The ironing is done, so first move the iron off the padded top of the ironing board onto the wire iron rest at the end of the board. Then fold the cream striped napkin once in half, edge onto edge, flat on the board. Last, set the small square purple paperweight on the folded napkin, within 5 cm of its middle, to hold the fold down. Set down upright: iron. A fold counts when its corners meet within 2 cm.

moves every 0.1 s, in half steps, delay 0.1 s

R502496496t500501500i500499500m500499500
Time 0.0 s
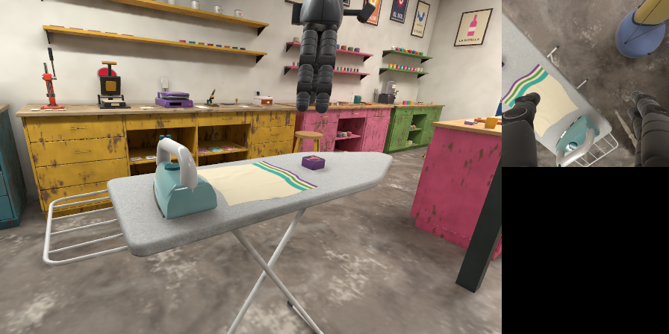C518 R529506378501600499480500402152t500408677i515590678m485590678e633384365

R494496499500496500500t500509500i500491500m500491500
R485498504501490502500t500512500i500488500m500488500
R474498509501482502500t500511499i500489499m500489499
R464498512501474502500t500508499i500490499m500490499
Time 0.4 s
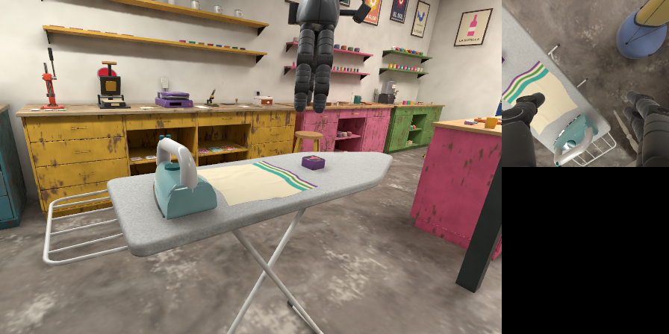C518 R526507379500600500487500401136t500420677i515578678m485578678e630384365

R456498515501468502500t500507500i500489500m500489500
R455498516501464502500t500506500i500488500m500488500
R458496517502462503500t500506500i500488500m500488500
R461496514502460503500t500507500i500488500m500488500
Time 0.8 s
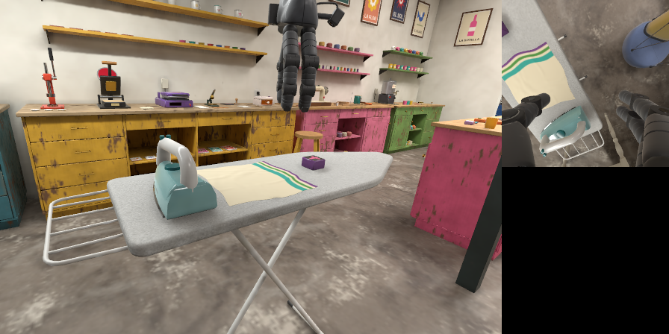C518 R517507383500600500512500401114t500428677i515564678m485564678e621382366

R462496513502460503500t500508500i500488500m500488500
R461496511502462503500t500508500i500488500m500488500
R464498512502462503500t500509500i500488500m500488500
R467498512502462503500t500509500i500495500m500495500
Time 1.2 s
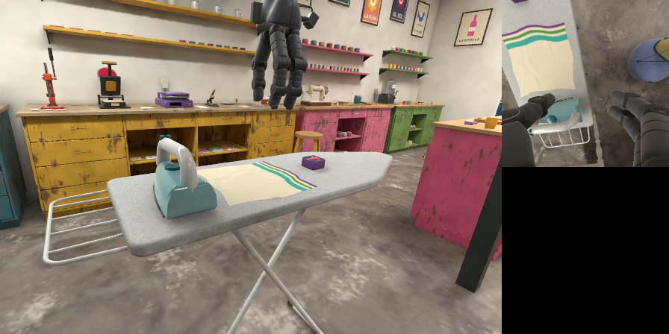C518 R508507386498600501540501408090t500438677i515550678m485550678e613380365

R467496512502462503500t500510500i500495500m500495500
R467496509502462503500t500510500
R466498511502462503500t500510500i500498500m500498500
R468498511502462503500t500504500i500494500m500494500
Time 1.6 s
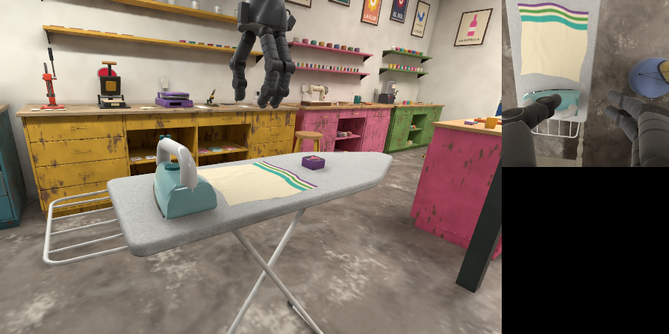C518 R501507389496600501564503423074t500450677i515546678m485546678e606378364

R468498511501462504500t500503500i500499500m500499500
R468496511501462504500t500506499i500496499m500496499
R468496511501462502500t500502500i500502500m500502500
R468496511502462503500e457492492
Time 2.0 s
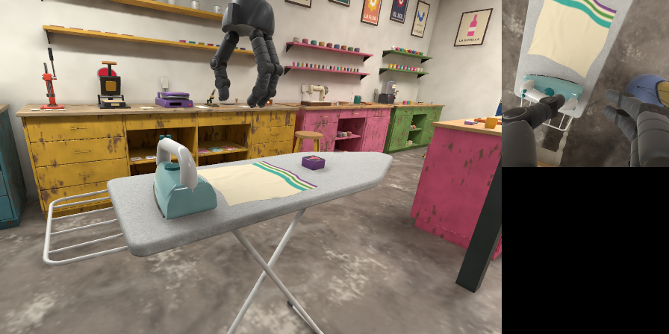C518 R494507392495600499582504443065t500455676i515543678m485543678e599377363

R467496509502462503500t500498500e460496493
R468496511502462503500
R468498511502462503500
R467496512502462503500e472520516
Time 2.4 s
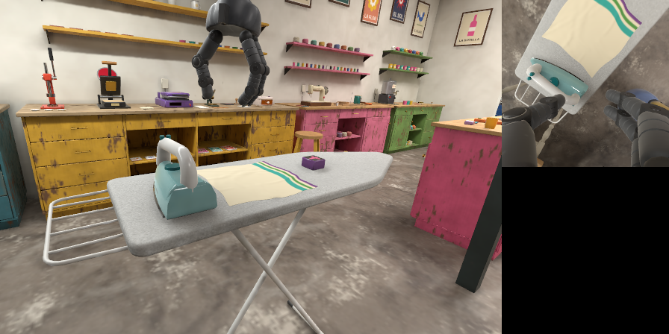C518 R486507395493600499595506469069t500453676i515545678m485545678e591375360

R468498511501462502500e474528522
R470498513501462502500
R467498512502462503500
R463496510502462503500e458510501
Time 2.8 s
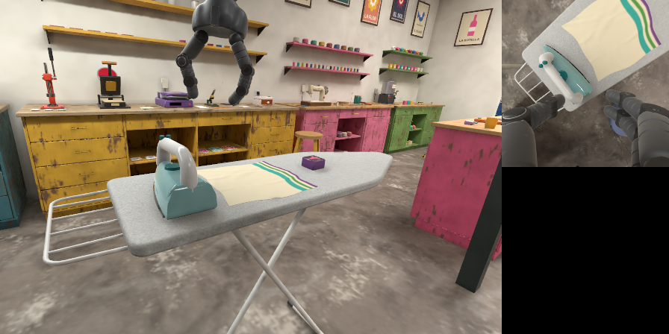C518 R479508398492600497600507496069t500453676i515545678m485545678e585377361

R463498510502462503500e465526516
R464502512502462503500e462528516
R464506515502462503500
R461508514501462502500
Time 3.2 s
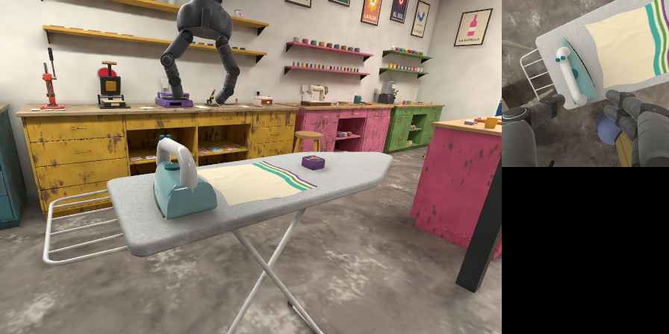C518 R471509401492600496597509524070t500453676i515545678m485545678e577380362

R458512511501462502500
R458520511502462503500e450536513
R461534511501466504500e458550524
R464550512501474504500e452550523
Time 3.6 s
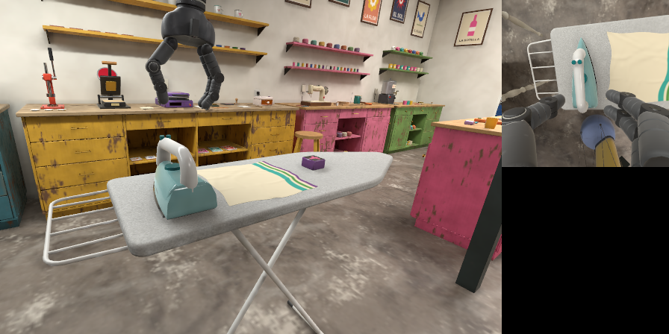C518 R462514404492599494587510549070t500453676i515545678m485545678e567385362

R472554506501484502500e455542516
R482546499
R494526495
R502506496
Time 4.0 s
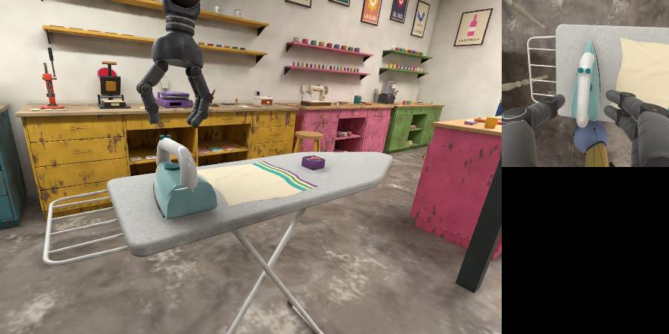C518 R457524405492599494583510555070t500453676i515545678m485545678e561390364

R503496498
hold
R500498497
hold
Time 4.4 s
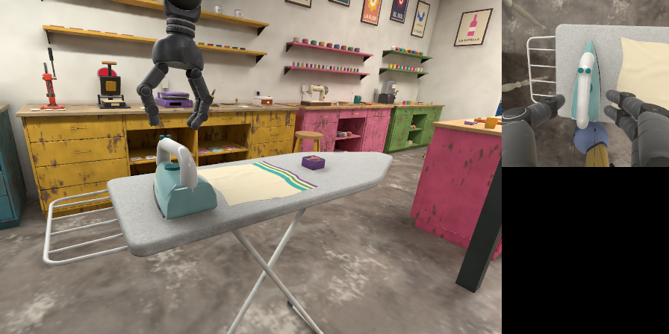C518 R457524405492599494583510555070t500453676i515545678m485545678e561391365

R502496496
R504494495
hold
R502494496
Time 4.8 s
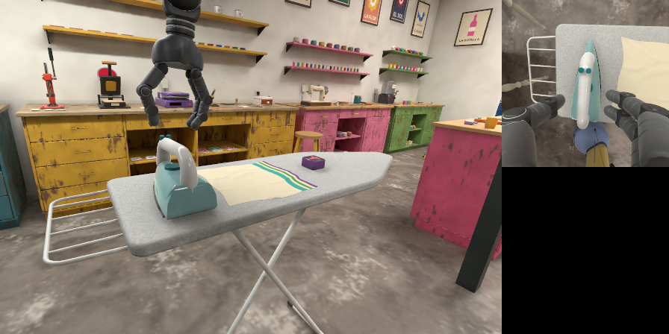C518 R457524404492599494583510555070t500453676i515545678m485545678e561390365

hold
hold
R499508496t500505500i500495500m500495500
R495522494t500503500i500499500m500499500
R491540492t500506499i500495499m500495499
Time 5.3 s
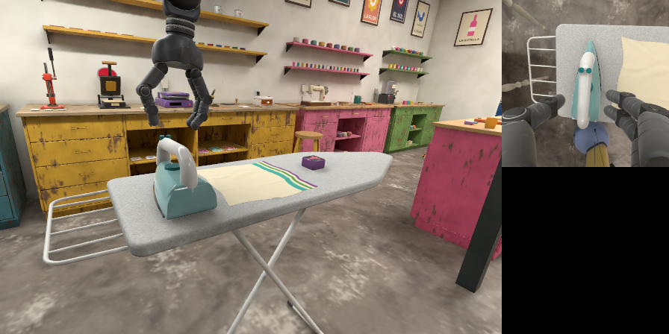C518 R457525404492599494583510555066t500455676i515543678m485543678e560391365

R491546492t500503500i500497500m500497500
R494544492t500504500i500495500m500495500
R495532494t500504501i500496501m500496501
R498526494t500504500i500495500m500495500
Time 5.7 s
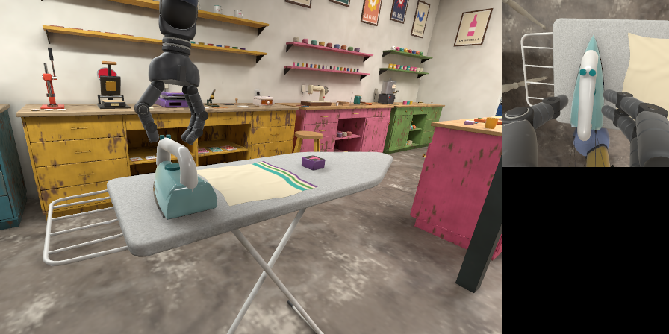C518 R455535403492599494583510555057t500460676i515539678m485539678e556396367

R501520494i500497500m500497500
R502512496t500512497i500490498m500490498
Rt500504500i500497500m500497500
Rt500510498i500492498m500492498
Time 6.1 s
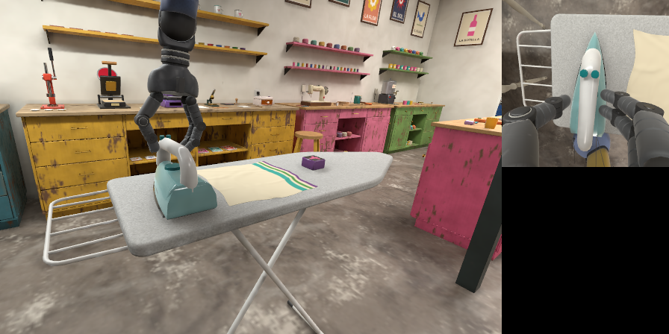C518 R455539403492599494583510555042t500468675i515532677m485532677e555398367

Rt500495502i500503501m500503501
hold
Ri500505501m500505501
hold
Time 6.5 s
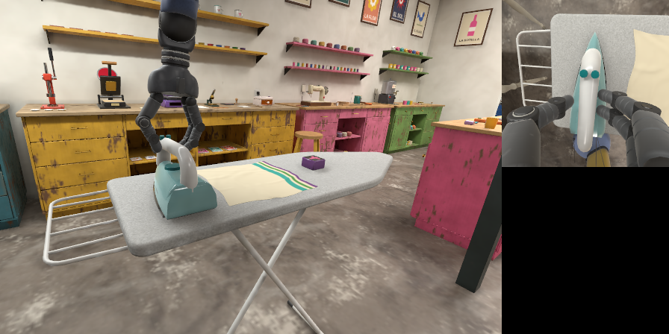C518 R455539403492599494583510555045t500466677i515533678m485533678e555398367

R502494499t500499500
hold
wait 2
Rt500505500i500495500m500495500
hold
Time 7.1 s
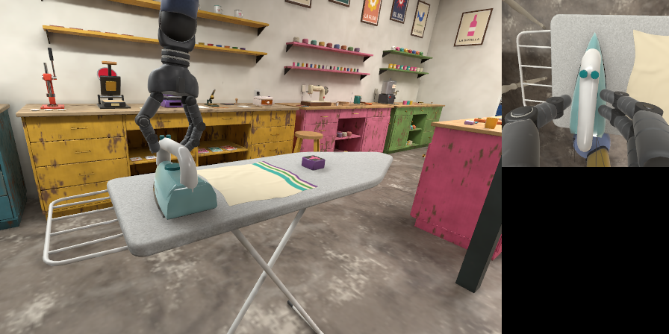C518 R455539403492599494583510555048t500464677i515534678m485534678e555398367

Rt500505500
Rt500505500i500495500m500495500
Rt500505500i500495500m500495500
Rt500505500
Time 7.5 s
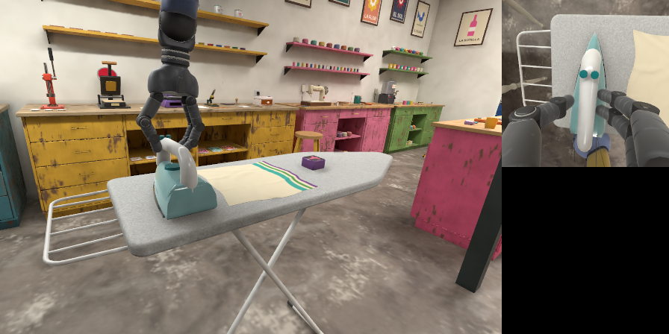C518 R455539403492599494583510555035t500471677i515528678m485528678e555398367

Rt500505500i500501500m500501500
R502496496t500505500i500501500m500501500
Rt500505500
Rt500505500
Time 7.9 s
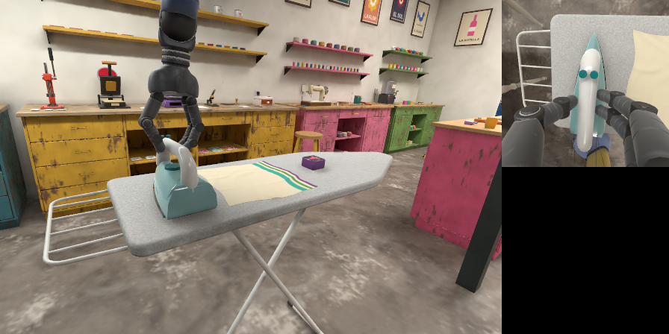C518 R455539403492599494583510555028t500478677i515528678m485528678e556398367

Rt500501500i500499500m500499500
Rt500508497i500492498m500493498
Rt500516493i500486496m500486496
Rt500523489i500481494m500481494
R502488499t500522490m500483495
R500476497t500522490m500483494
R490460490
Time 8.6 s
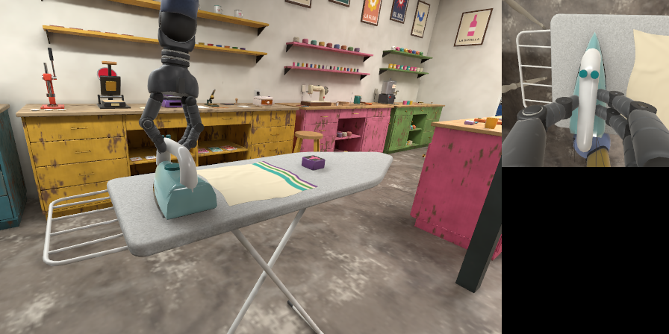C518 R455539403492599494583510555024t500480676i515526678m485526678e556397367

R471446477i500482494m500482494
R447448462
R431460451
R422478448e439530488
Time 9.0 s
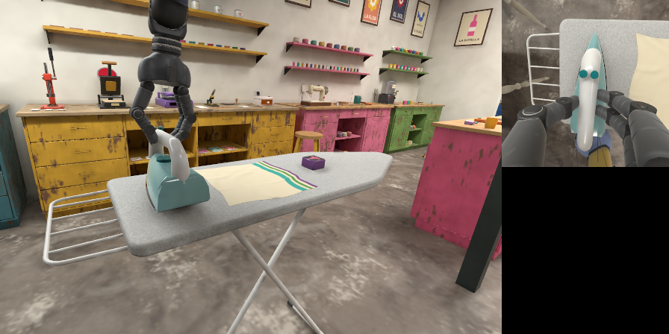C518 R447532398492599494583510555024t500480676i515526678m485526678e549394362

R422488448500502500500e440544497
R423492450e436538488
R422488448500502503500e429522471
R422486446
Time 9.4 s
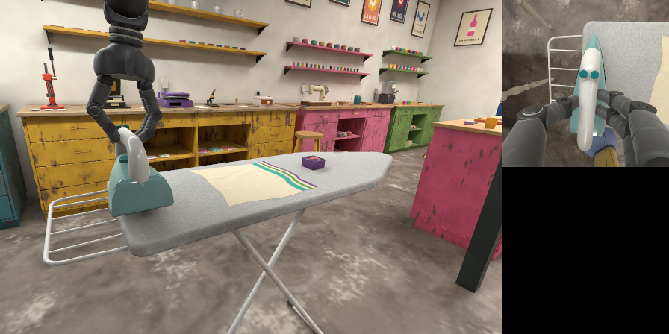C518 R430532388492600494584510554024t500480676i515526678m485526678e537400359

R424488444
R433504453
R452530466
R474542482
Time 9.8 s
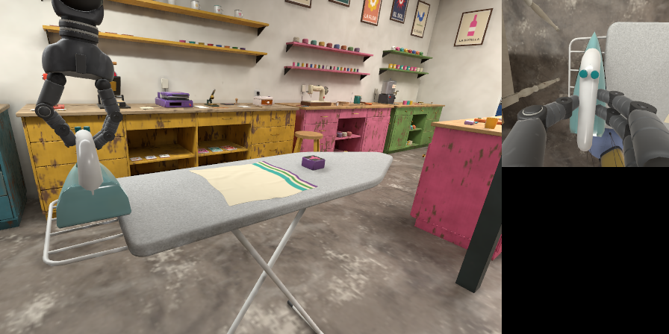C518 R415533378491599494584510554024t500480676i515526678m485526678e525404352

R492536493
R502516499
R506498498
hold
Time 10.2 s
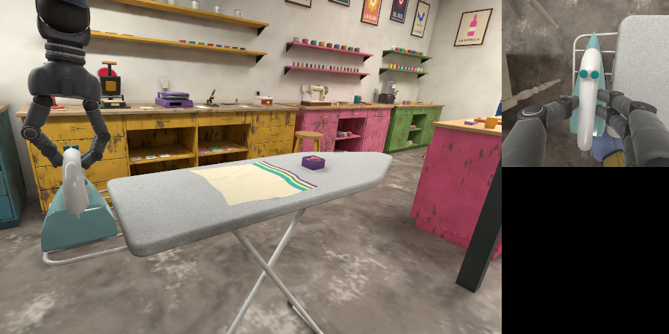C518 R412542377491599494584511554024t500480676i515526678m485526678e523407353

hold
hold
R502492499
R502494499
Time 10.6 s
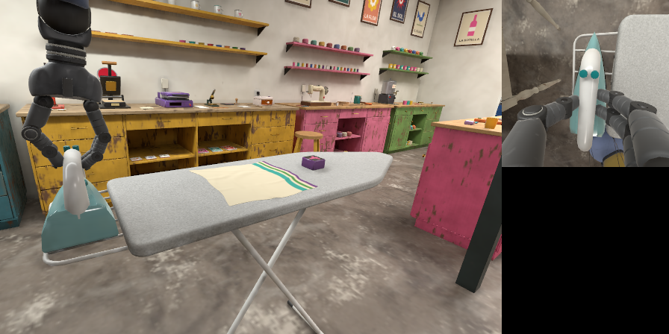C518 R412542376491599494584511554024t500480676i515526678m485526678e523407353

R503496498
R502496496
R502496496
R502496496
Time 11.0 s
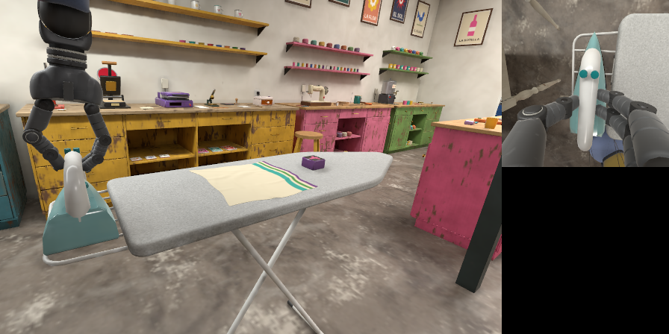C518 R412543377491599494584511554024t500480676i515526678m485526678e522408353

R503496498
R503500498
R503488498
R503488498
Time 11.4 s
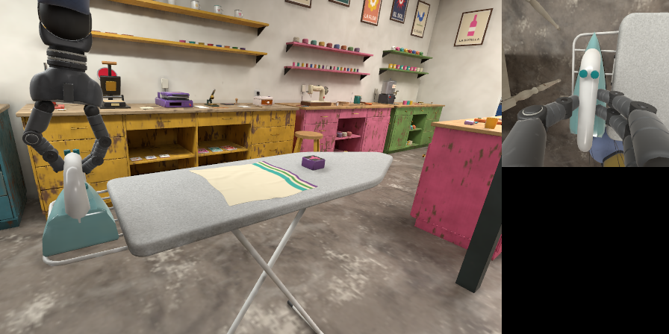C518 R412544376491599494584511554023t500480676i515526678m485526678e522408353

hold
hold
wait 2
R502498496t500516494i500486496m500486496
R502496496t500506498i500495499m500495499
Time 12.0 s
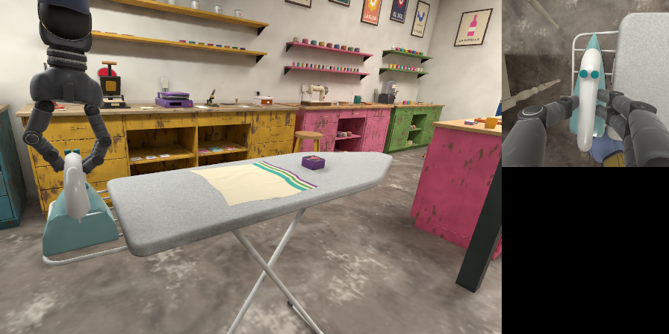C518 R412543376491599494584511554024t500480676i515526678m485526678e522408353

R503480498t500499500i500501500m500501500
R506460501t500498500i500502500m500502500
R512430503t500497500i500503500m500503500e514484502
R524416509t500493500i500505500m500505500e526484511
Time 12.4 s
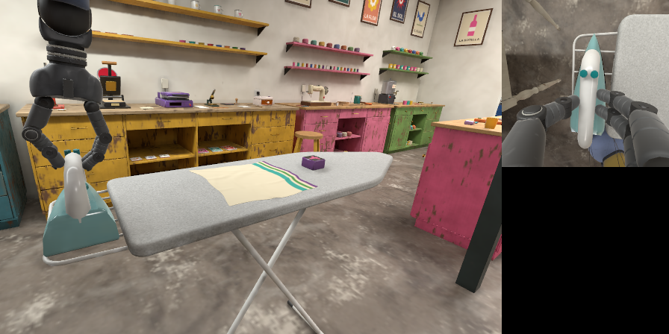C518 R413538377491599494584511554027t500479676i515528678m485528678e525405353

R550428527t500489500i500506500m500506500e543482521
R575456544i500503500m500503500e553482528
R591488555500500497500t500494500e556492535
R594506557502502496500t500497500e556502538
